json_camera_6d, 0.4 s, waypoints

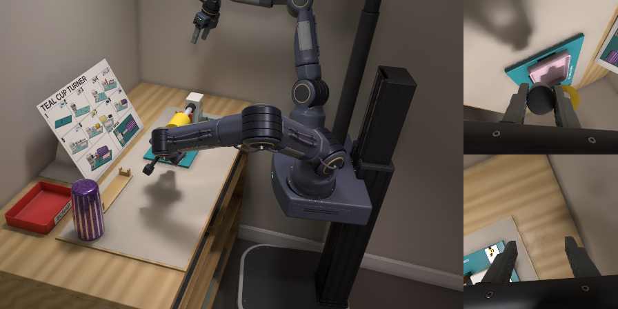R -134 -478 1776, -37 66 65, 53 -43 73, 60. L -201 -5 1406, -7 13 99, -75 -66 4, 30. Base. Camera 892, 9 -83 -55
{"right": {"position": [-0.134, -0.478, 1.776], "rotation": [-0.766, -0.614, 0.190, 0.526, -0.430, 0.733], "gripper": 0.060}, "left": {"position": [-0.201, -0.005, 1.406], "rotation": [-0.659, 0.738, -0.142, -0.749, -0.662, 0.037], "gripper": 0.030}, "base": [0.000, 0.000, 0.000]}

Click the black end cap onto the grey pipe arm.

{"right": {"position": [-0.134, -0.478, 1.776], "rotation": [-0.766, -0.614, 0.190, 0.527, -0.430, 0.733], "gripper": 0.060}, "left": {"position": [-0.227, -0.049, 1.453], "rotation": [-0.609, 0.764, 0.212, -0.793, -0.596, -0.127], "gripper": 0.000}, "base": [0.000, 0.000, 0.000]}
